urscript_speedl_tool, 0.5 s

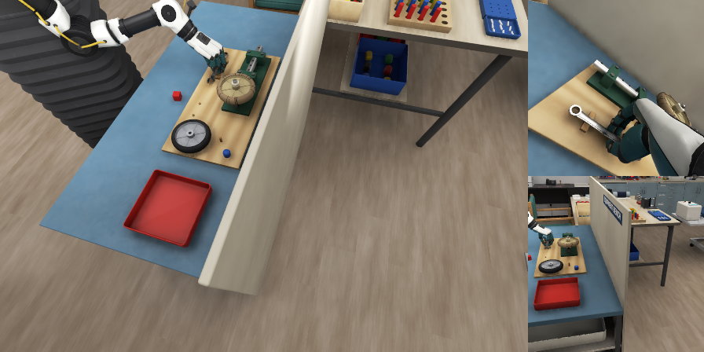R -188 619 771, 5 100 -2, 95 -6 -29, 11, tips 15 30 124, 24 56 126, 6 57 126, -10 40 66, -21 39 59. Base. Camera 647, -2 89 45, 100 2 0

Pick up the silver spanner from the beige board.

speedl(in_tool([0.000, 0.002, -0.027, 0.00, 0.00, 0.00]), a=5)
rq_move(255)
set_thumb([0.005, 0.032, -0.010])
set_index([-0.002, -0.014, -0.006])
set_middle([-0.002, -0.014, -0.008])
set_ring([0.000, 0.000, -0.009])
set_little([0.002, 0.001, -0.007])
set_base([0.000, 0.000, 0.000])
